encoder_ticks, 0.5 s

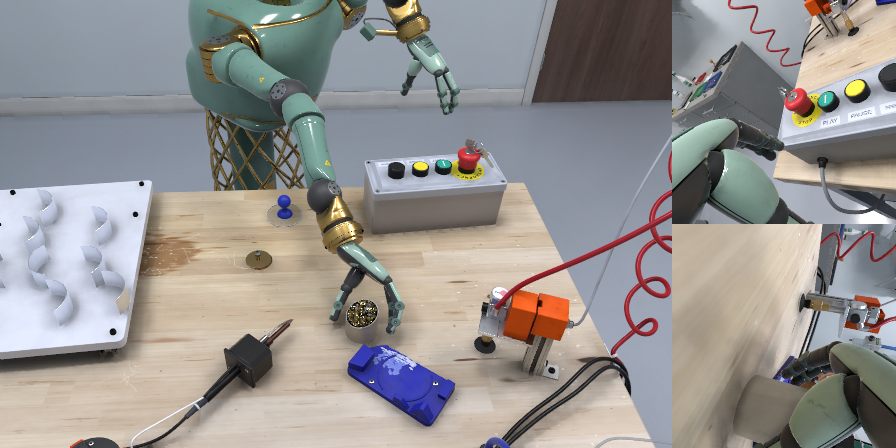R joints 97 5 -47 41 -70 16 54, 624 -399 885, 34 -68 -64, 91 40 6, 76, tips 12 -5 105, 18 84 105, 3 84 105. L joints 153 -5 42 84 -49 -50 62, 444 -6 1031, 0 0 -100, -100 0 0, 81, tips 13 10 103, 18 -89 104, 3 -89 105. Torso joints 620. Camera 969 -858 1575, -50 57 -66, 75 67 1
3147,2101,1510,2512,1247,2225,2668,76,12,-5,105,18,84,105,3,84,105,3787,1992,2526,3007,1489,1484,2753,81,13,10,103,18,-89,104,3,-89,105,620

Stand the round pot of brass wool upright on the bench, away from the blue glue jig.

3145,2098,1509,2512,1252,2215,2666,57,13,3,105,18,72,105,3,73,105,3787,1991,2526,3007,1489,1484,2753,81,13,10,103,18,-89,104,3,-89,105,620
